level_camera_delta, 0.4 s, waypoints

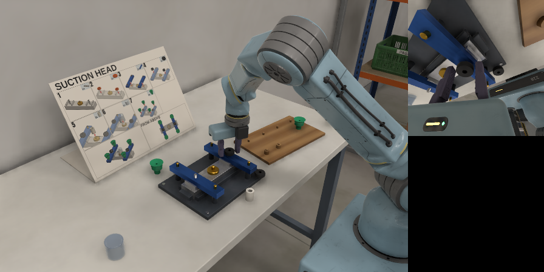R 91 601 894, 0 100 0, 94 0 35, 40. Base. Camera 1535, 0 53 85, 100 0 0

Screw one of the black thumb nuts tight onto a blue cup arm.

R488499511500396500500 B500499500
